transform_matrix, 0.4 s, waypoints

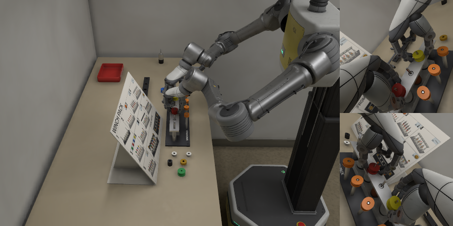R 599 -77 94, 0 0 -100, 86 50 0, 34, tips 15 26 134, 25 75 135, 7 76 135, -11 44 71. L 598 35 94, 0 0 -100, -86 50 0, 32, tips 15 -27 134, 25 -75 135, 7 -75 135, -11 -44 72. Base. Camera 582 1278 988, 3 -80 -59, -100 -3 0
right matrix: -0.505 0.863 -0.003 0.599 0.863 0.505 -0.001 -0.077 0.000 -0.004 -1.000 0.094; gripper: 0.034; thumb: 0.015 0.026 0.134; index: 0.025 0.075 0.135; middle: 0.007 0.076 0.135; ring: -0.011 0.044 0.071
left matrix: -0.502 -0.865 -0.003 0.598 -0.865 0.502 0.000 0.035 0.001 0.002 -1.000 0.094; gripper: 0.032; thumb: 0.015 -0.027 0.134; index: 0.025 -0.075 0.135; middle: 0.007 -0.075 0.135; ring: -0.011 -0.044 0.072
base: 0.000 0.000 0.000

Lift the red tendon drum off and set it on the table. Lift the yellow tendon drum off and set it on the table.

right matrix: -0.505 0.863 -0.001 0.599 0.863 0.505 0.000 -0.076 0.000 0.000 -1.000 0.093; gripper: 0.024; thumb: 0.015 0.030 0.134; index: 0.025 0.069 0.135; middle: 0.007 0.070 0.135; ring: -0.011 0.044 0.072
left matrix: -0.501 -0.865 0.000 0.599 -0.865 0.501 -0.001 0.035 0.001 0.000 -1.000 0.093; gripper: 0.020; thumb: 0.016 -0.032 0.134; index: 0.025 -0.067 0.136; middle: 0.007 -0.067 0.135
